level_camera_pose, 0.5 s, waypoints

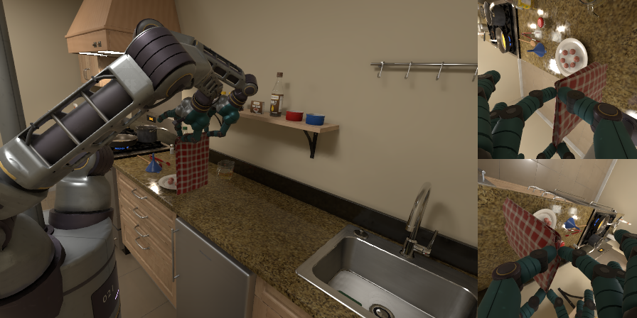R -254 277 1185, -42 70 58, -70 -66 28, 1, tips 0 -16 232, 37 124 232, 0 13 234, -37 124 232. L -143 276 1329, -55 73 42, 58 69 -44, 0, tips 0 15 232, 37 -125 232, 0 -13 235, -37 -125 232. Camera 669, 2 31 95, 100 -7 0
R437569546458570558430434528001t500500500i500500500m500500500r500500500 L464569582445573542558569456000t500500500i500500500m500500500r500500500

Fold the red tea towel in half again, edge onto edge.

R441579544456569557431433528000t500510495m500485494r500501500 L468579579444572542557570456000t500489496m500519492
